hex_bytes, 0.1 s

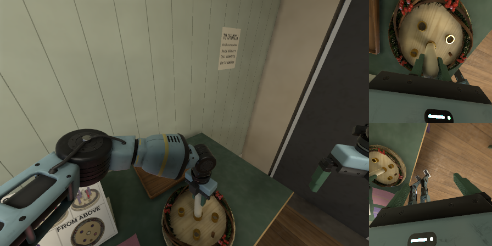R 391 312 215, 0 100 0, 95 0 -30, 110. L 57 519 331, 0 100 -1, 72 -1 -70, 31. Base. Head 0 29. Camera 663, 0 48 88, 100 0 0

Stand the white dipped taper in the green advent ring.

80080080080080080000080880680080B8057E8FFF800800800800800
